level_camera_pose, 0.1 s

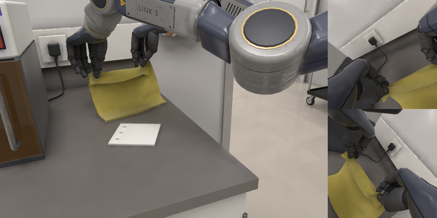R -67 157 738, -20 98 9, -89 -22 41, 0, tips 17 46 122, 23 59 127, 3 54 125, -12 48 121, -28 50 109. L -183 156 656, -12 98 18, 67 22 -71, 0, tips 15 -38 125, 22 -53 126, 5 -51 127, -12 -47 122, -27 -49 109. Camera 277, -2 38 93, 100 4 0
R483539434480598509411478541000t500500500i500500500m500500500r500500500l500500500 L454539414488598518567522429000t500500500i500500500m500500500r500500500l500500500

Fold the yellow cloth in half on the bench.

R482546439479597509412477541000t504532481i496472487m502488494r500501500 L452546418487597519566523429000t506457475i496526487m500515492r500499500
